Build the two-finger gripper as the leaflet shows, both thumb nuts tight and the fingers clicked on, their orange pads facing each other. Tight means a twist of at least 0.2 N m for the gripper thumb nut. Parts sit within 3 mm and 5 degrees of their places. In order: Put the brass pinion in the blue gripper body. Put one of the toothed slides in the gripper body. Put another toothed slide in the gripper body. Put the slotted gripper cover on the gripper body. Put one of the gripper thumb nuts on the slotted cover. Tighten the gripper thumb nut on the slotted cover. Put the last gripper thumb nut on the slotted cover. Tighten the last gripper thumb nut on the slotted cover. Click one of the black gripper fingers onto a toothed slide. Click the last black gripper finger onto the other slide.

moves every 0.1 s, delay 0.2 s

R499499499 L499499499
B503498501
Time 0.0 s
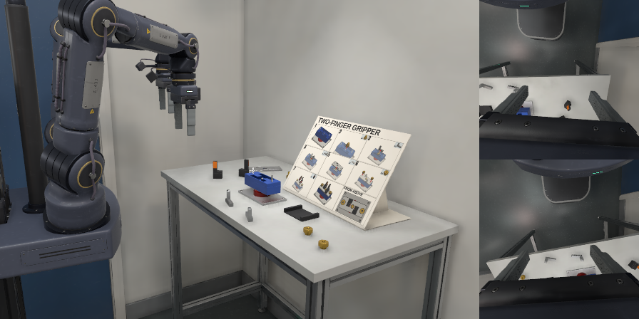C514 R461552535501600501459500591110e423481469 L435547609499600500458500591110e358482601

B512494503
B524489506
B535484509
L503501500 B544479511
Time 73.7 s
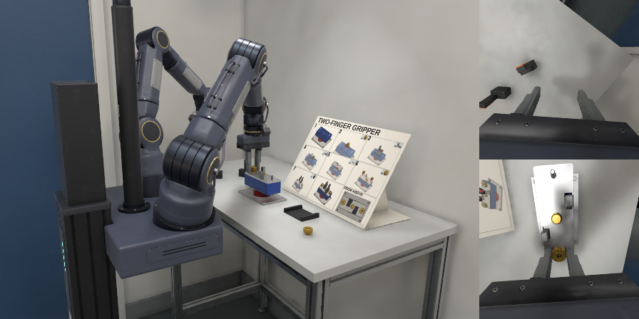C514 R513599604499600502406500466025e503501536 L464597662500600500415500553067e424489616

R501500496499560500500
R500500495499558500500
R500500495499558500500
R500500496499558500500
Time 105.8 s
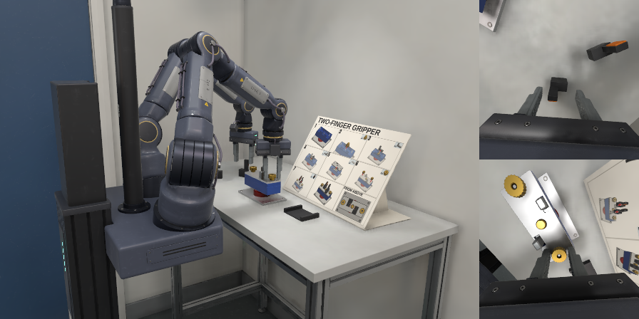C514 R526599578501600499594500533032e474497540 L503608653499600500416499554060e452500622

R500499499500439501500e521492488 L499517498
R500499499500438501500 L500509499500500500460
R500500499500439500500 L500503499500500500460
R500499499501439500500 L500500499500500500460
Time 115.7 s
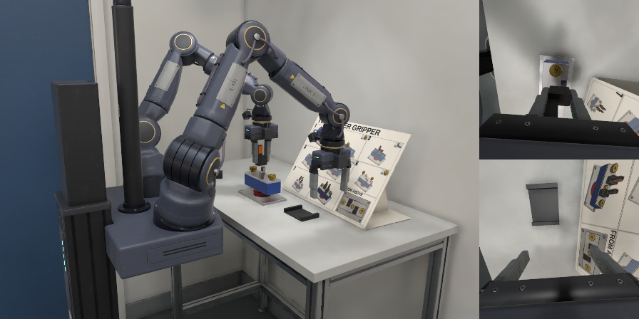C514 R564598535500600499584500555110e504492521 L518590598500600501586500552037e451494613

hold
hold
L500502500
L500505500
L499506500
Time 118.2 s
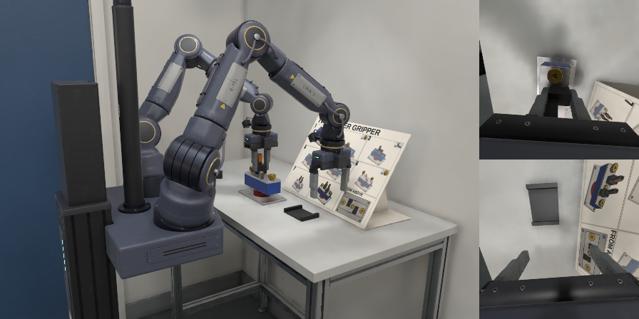C514 R564598535500600499584500555110e504492521 L518597598500600501586500552037e455496614

L499499499500500500515
L499499500500500500511
hold
hold
L500497499
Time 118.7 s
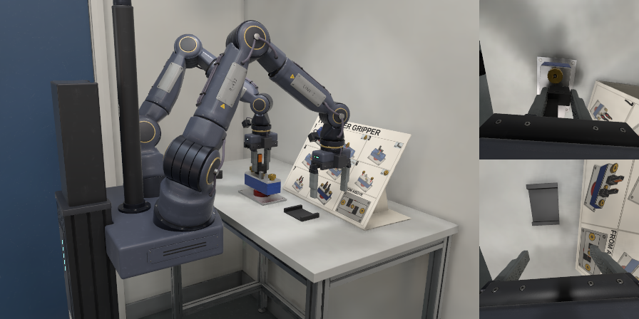C514 R564598535500600499584500555110e504492521 L518597598500600501586500552052e455496614

L500483499
L500468499
L499459500500499499500
L497459502499495500512
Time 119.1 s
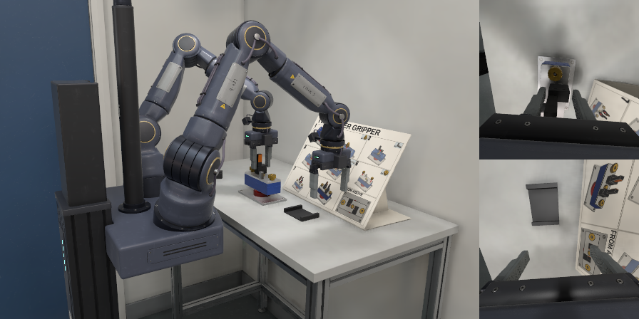C514 R564598535500600499584500555110e504492521 L518591598500600501586500552048e452494613

L491470509500480500500
L485483517500464500500
L475496528500452500500
L467504537500446500500
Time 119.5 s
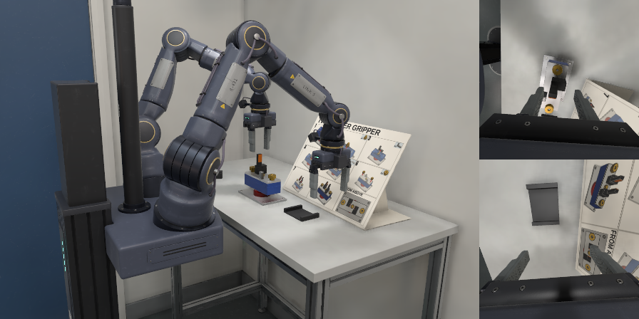C514 R564598535500600499584500555110e504492521 L515579602501600501569499572060e443490611

L463512542500444500500
L462517542500444500500
L461521543500443501500
L461523543500443500500
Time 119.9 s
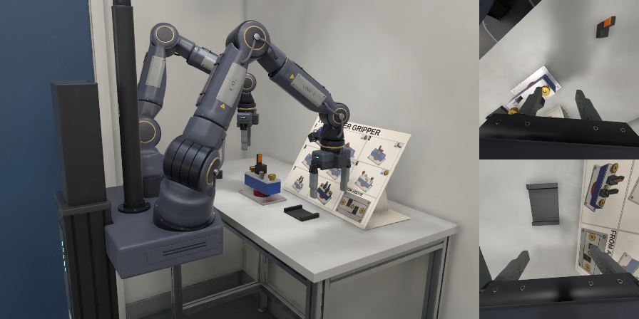C514 R564598535500600499584500555110e504492521 L503582616500600501507499600060e435487610

L461523544500443500500
L461522543500444500500
L465520540500443500500
L471517534501445500500
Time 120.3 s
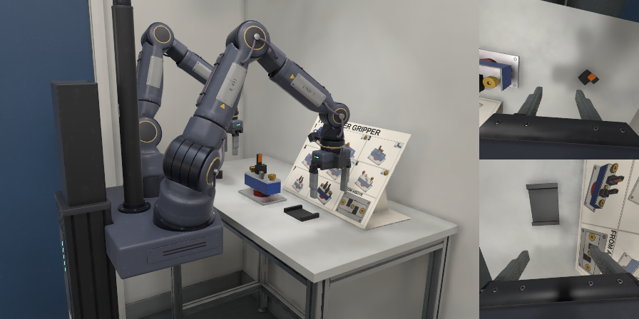C514 R564598535500600499584500555110e504492521 L488591634500600500432500574060e429487611

L481510521501459500500
L489505510500473500500
L496501503500487500500
hold
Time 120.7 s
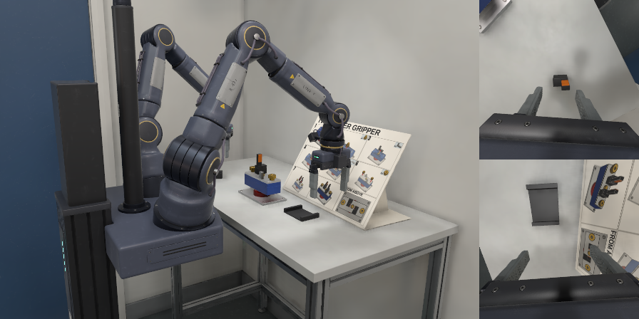C514 R564598535500600499584500555110e504492521 L478598646500600500401500511060e429488613

hold
hold
hold
L499506498500499500500
L500513498500497500500
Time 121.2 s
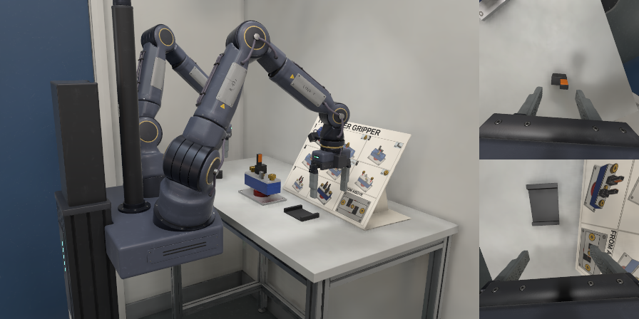C514 R564598535500600499584500555110e504492521 L478598647500600500400500507060e429488613

L500523498
L500529499
L499531499
L499529499
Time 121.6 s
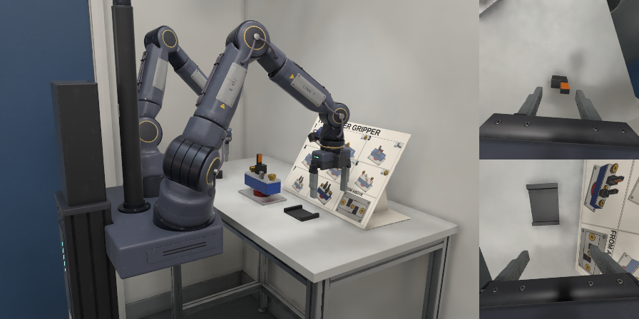C514 R564598535500600499584500555110e504492521 L478605646500600500400500505060e435490616

L499521499
L499513499
hold
L499501499
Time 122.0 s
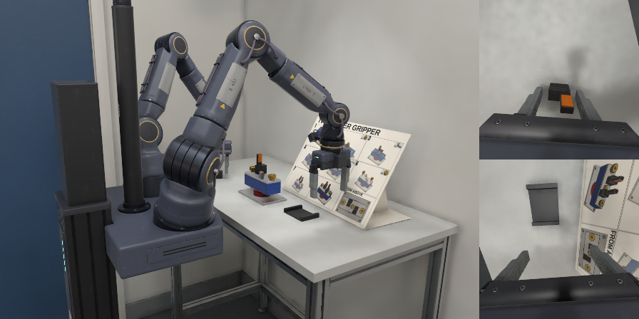C514 R564598535500600499584500555110e504492521 L478615646500600499400500505060e440494619

hold
L500499500500500500460
L500499500500500500460
L500499499500500500460
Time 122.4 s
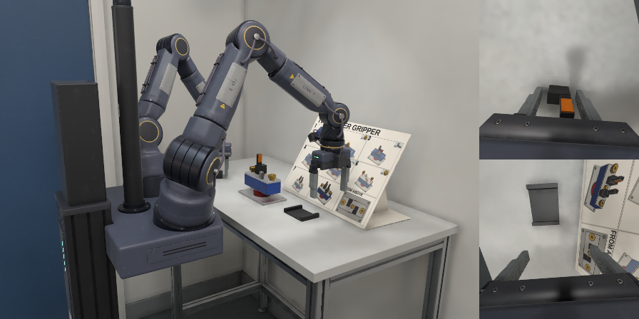C514 R564598535500600499584500555110e504492521 L478617646500600500400500505060e441495620

L499499499500500500460
L499499499500500500460
hold
L500496499
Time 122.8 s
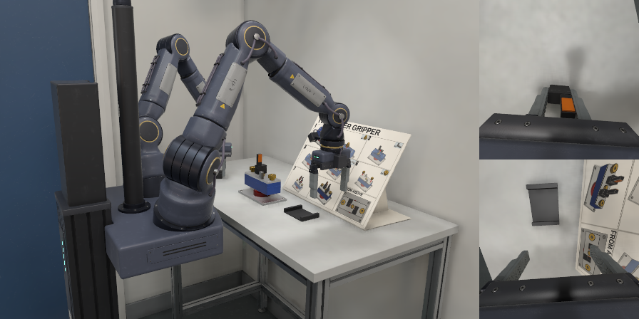C514 R564598535500600499584500555110e504492521 L478617646499600499400500505037e441495620

L500490500
L500480500
L500470499
L500467499
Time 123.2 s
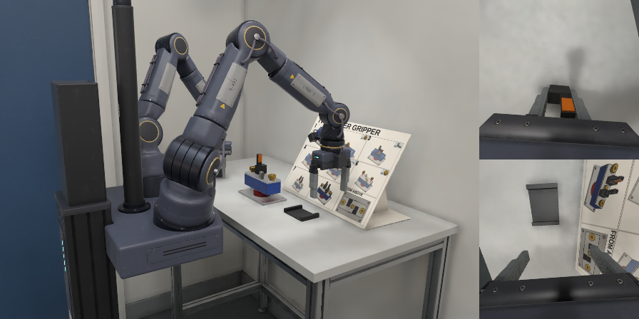C514 R564598535500600499584500555110e504492521 L478614646500600499400500505037e440494620

L499473499
L500482500
hold
L500498499
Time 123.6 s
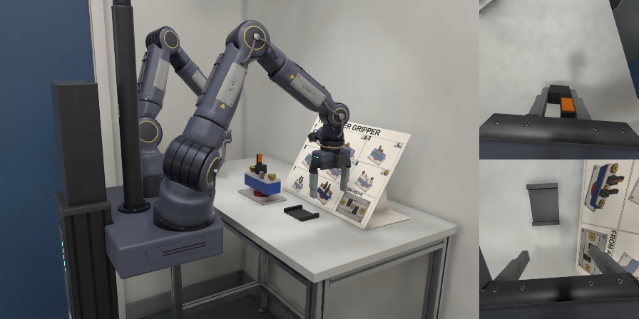C514 R564598535500600499584500555110e504492521 L478602646500600500400500505037e432489614

hold
L499499499
L500495498500504500500
L503487495500512500500
L510479485501525500500
